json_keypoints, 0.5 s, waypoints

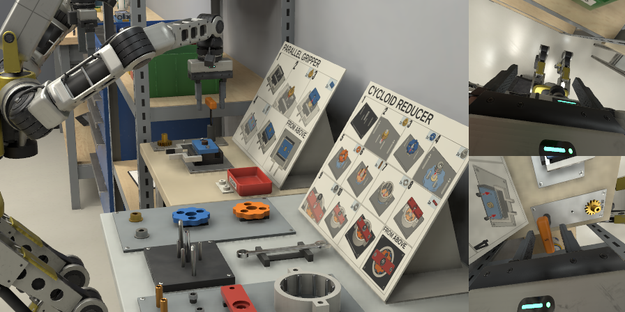R 513 -191 107, 0 0 -100, -99 14 0, 50. L 255 114 224, 0 0 -100, 0 -100 0, 110. Base. Camera -194 -2085 584, 36 89 -29, 92 -38 -1
{"right": {"points": [513.3, -190.3, 226.5, 547.4, -195.5, 106.4, 478.3, -185.9, 106.7]}, "left": {"points": [255.0, 113.8, 343.7, 255.0, 48.8, 223.7, 255.0, 178.8, 223.6]}, "base": [0.0, 0.0, 0.000]}

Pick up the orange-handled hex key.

{"right": {"points": [513.9, -190.1, 214.3, 548.0, -195.2, 94.2, 478.9, -185.6, 94.4]}, "left": {"points": [255.1, 114.0, 343.9, 255.3, 49.1, 223.8, 255.2, 179.1, 224.0]}, "base": [-0.2, 0.1, 0.000]}
